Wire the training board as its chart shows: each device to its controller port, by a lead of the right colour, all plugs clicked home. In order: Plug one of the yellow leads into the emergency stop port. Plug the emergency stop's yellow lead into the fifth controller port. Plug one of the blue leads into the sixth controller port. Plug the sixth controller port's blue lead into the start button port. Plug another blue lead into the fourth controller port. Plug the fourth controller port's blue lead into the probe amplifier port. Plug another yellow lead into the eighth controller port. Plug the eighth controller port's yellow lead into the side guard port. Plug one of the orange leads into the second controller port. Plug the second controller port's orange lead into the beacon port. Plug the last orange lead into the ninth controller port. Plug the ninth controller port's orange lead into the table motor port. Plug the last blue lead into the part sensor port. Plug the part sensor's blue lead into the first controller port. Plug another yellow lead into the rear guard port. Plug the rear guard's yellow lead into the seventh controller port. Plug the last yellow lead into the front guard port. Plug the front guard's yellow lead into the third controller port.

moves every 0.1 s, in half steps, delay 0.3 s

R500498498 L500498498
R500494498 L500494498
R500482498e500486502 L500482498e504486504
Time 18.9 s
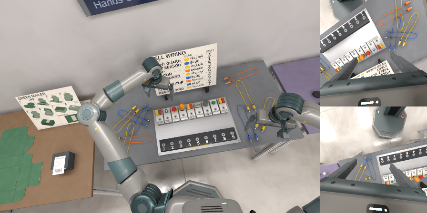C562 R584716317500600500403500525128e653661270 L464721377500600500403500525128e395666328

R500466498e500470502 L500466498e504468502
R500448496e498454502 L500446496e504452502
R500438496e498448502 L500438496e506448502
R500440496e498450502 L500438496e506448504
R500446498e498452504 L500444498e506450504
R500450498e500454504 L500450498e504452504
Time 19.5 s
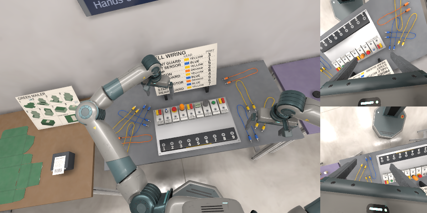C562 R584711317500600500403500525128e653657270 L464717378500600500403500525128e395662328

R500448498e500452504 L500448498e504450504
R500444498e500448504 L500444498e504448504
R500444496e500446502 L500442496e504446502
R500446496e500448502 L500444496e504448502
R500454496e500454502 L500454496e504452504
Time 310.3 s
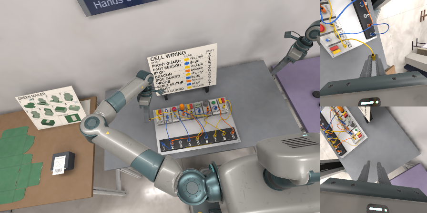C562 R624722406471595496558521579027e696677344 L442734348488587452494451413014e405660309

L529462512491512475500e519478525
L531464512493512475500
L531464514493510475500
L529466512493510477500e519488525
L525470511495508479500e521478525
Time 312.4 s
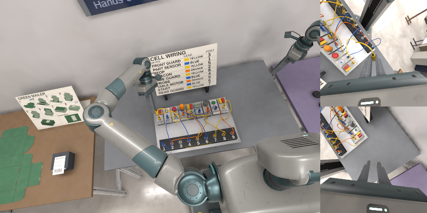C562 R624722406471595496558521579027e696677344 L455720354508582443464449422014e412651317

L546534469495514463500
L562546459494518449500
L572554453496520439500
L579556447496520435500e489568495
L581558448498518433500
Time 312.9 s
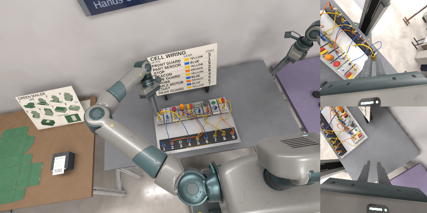C562 R624722406471595496558521579027e696677344 L460725351517578440451453426014e411654316

L577564449502516434500
L570576454504514436500
L556602459504510448500
L543624465502506464500e513586510
L528630473502502480500e517574512
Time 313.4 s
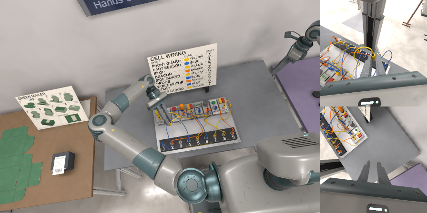C562 R624722406471595496558521579027e696677344 L476738341541563434425482436014e408669314

L519618480e520560517
L512588485
L505558489
L503532494
L500516496
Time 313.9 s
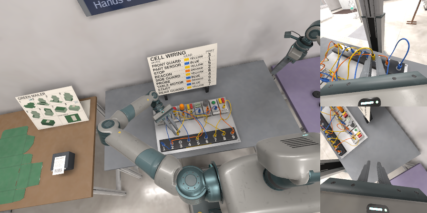C562 R624722406471595496558521579027e696677344 L484762335552553433421500439014e409686314

hold
L500502498
hold
hold
hold
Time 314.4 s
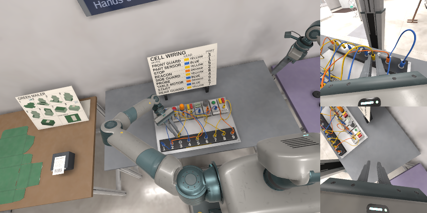C562 R624722406471595496558521579027e696677344 L485769334551554434421500439014e411690315

L500508496
L501516492498500498500
L504516484496500498500
L505510476497500496500
L508504469
L506502467
L505500472
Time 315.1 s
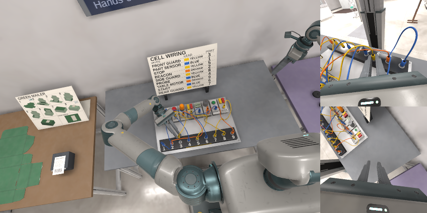C562 R624722406471595496558521579027e696677344 L485771333552553433421500439014e411692315

L504500482
L501504492498500500500
L500506496
L500512498
L500516498
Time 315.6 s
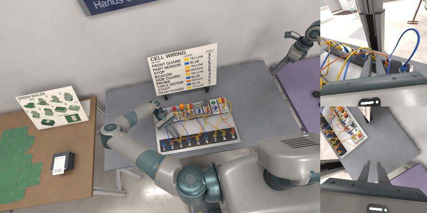C562 R624722406471595496558521579027e696677344 L486772327553552433421501439014e409693312

L500524498
L500530496e512514514
L500528496
hold
hold
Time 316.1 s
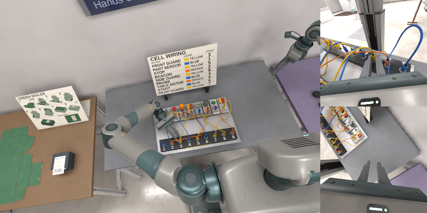C562 R624722406470595496558521579027e696677344 L486774327553551432421500439014e410694313

hold
L500510498
L500502498506500503510
L500500498
L500498498504500502500
hold
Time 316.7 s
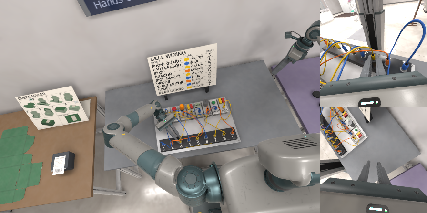C562 R624722406470595496558521579027e696677344 L486775327553549431421500439014e411695314

hold
hold
L498498500
L493490509
L484476518
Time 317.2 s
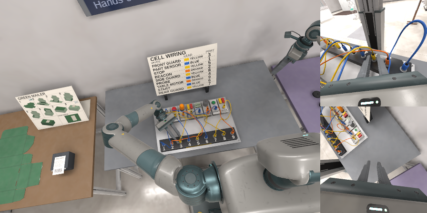C562 R624722406471595496558521579027e696677344 L486775327552552432421500439024e411694314

L474446533
L464414544
L460378547502498502500e486440498
L457354541504496502503e479420489
L448348532507492509500
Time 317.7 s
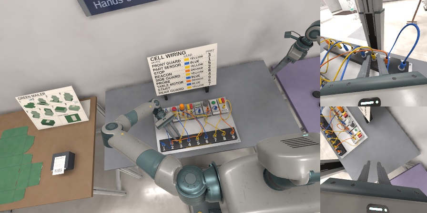C562 R624722406471595496558521579027e696677344 L484772330552552432421500439024e410693314

L431356524510486513500
L401386520514480516500
L371414516516478518500
L353438514516478518500e466460421
L345446515516478518500e471466426
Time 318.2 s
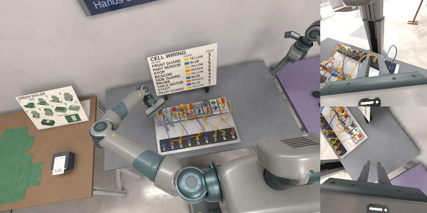C562 R624722406470595496558521579027e696677344 L474744339553557437424499435027e404677308

L345450515516476516500e477472439
L349452513514478516500e483480443
L370460510512482514500e489486462
L396468507509488511500e496488483
Re495496505 L429480505505494507500
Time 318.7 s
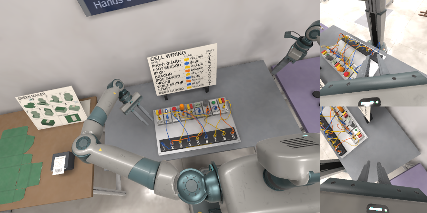C562 R624722406471595496558521579027e696677344 L444729343554570454436499423027e396668290

L455488502
hold
hold
hold
hold
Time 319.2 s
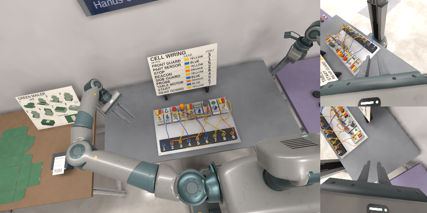C562 R624722406471596496558521579027e696677344 L423722345554576464444500417027e395665284

L500498498
hold
hold
hold
hold
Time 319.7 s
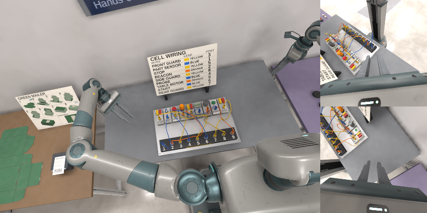C562 R624722406471595496558521579027e696676344 L422722345553577464444500417027e395665285

hold
hold
hold
hold
hold
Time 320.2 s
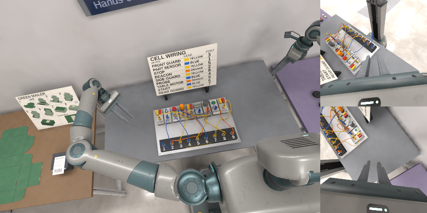C562 R624722406471595496558521579027e696676344 L422722345553577464444500417027e395665285

done
